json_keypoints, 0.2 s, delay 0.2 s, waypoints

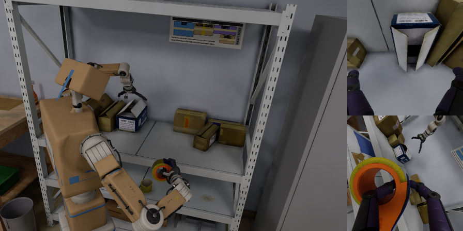R 404 -172 166, 26 96 -10, 51 -5 86, 19, tips 0 -23 145, 0 13 146. L 512 496 271, 39 40 -83, -73 69 -1, 126, tips 0 102 126, 0 -102 128. Base. Camera -212 -1077 976, 52 74 -43, 84 -54 7
{"right": {"points": [372.8, -287.4, 177.7, 394.1, -171.1, 149.1, 414.2, -173.2, 182.9], "thumb": [0.0, -22.8, 145.4], "index": [0.0, 13.1, 145.9]}, "left": {"points": [465.5, 448.0, 370.8, 459.1, 546.0, 270.4, 565.2, 445.5, 271.8], "thumb": [0.0, 102.1, 126.1], "index": [0.0, -102.5, 128.4]}, "base": [0.0, 0.0, 0.000]}

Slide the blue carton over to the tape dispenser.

{"right": {"points": [373.5, -288.3, 177.3, 398.4, -172.4, 155.0, 411.1, -173.7, 176.3], "thumb": [0.0, 4.7, 133.2], "index": [0.0, -24.4, 121.4]}, "left": {"points": [465.9, 447.2, 370.8, 460.0, 545.3, 270.5, 565.7, 444.5, 272.0], "thumb": [0.0, 102.5, 125.7], "index": [0.0, -102.0, 128.2]}, "base": [-19.0, 30.1, -0.001]}
